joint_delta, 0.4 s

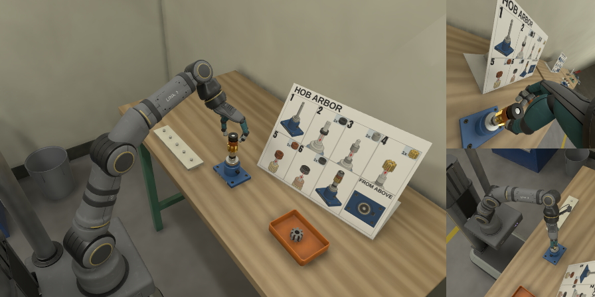R joints -15 22 -2 55 -35 91 69, 537 17 165, 0 0 -100, 50 -87 0, 38, tips 13 14 105, 20 64 106, 5 65 105. Torso joints 349. Base. Camera 60 -607 781, 44 62 -65, 82 -57 1

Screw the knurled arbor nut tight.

R518447514576519423426499t500501500i500500500m500501500
